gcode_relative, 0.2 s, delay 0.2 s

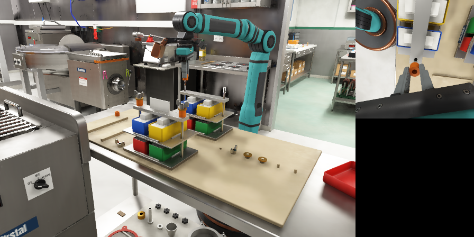R 464 -261 252, -3 1 -100, 100 5 -3, 21. Base. Camera 1561 106 465, -88 -32 -34, -35 94 1

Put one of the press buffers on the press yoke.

G91 G1 X-0.7 Y0.2 Z-1.2 A0.0 B0.0 C0.0 S0.0
